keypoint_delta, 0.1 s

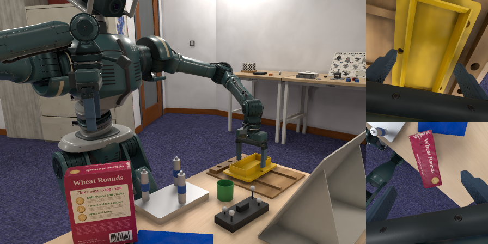R -218 177 710, 0 100 0, 18 0 -98, 110. L 250 458 1102, 0 100 0, -70 0 72, 98. Base. Camera 1249, -1 26 97, 100 3 0

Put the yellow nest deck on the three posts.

R500500500 L500507500500500500500500500 B500500500
